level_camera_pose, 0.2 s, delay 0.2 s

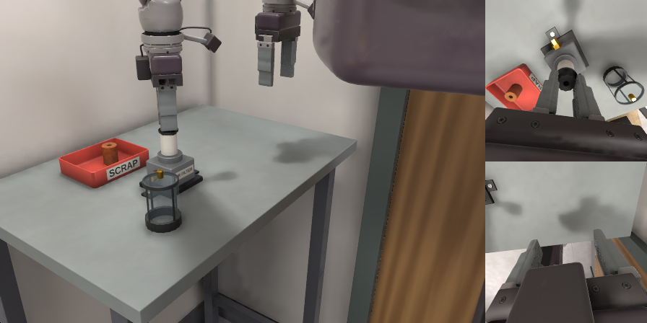R 72 211 883, 0 100 0, 53 0 85, 80. L -130 262 744, 0 100 -1, 26 -1 -97, 25. Base. Camera 389, 0 42 91, 100 -1 0
R518553471500600500553500585080 L467565436500600499526499403025 B500500500

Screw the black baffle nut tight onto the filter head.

L467566436500600499438500421000
